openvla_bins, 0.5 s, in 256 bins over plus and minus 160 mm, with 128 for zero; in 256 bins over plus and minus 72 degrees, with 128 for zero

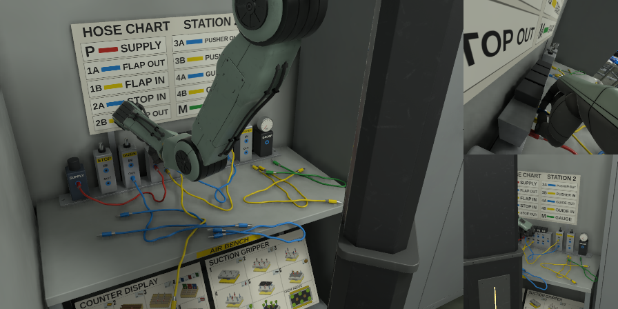R -221 24 1359, -12 74 67, 91 -18 37, 0, tips 19 45 128, 24 69 132, 8 54 75, -14 51 67. Base. Camera 733, 0 -89 -46

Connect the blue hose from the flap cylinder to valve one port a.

128 128 128 128 128 128 4 127 119 131 126 138 131 128 128 128 128 128 128 128 128 128
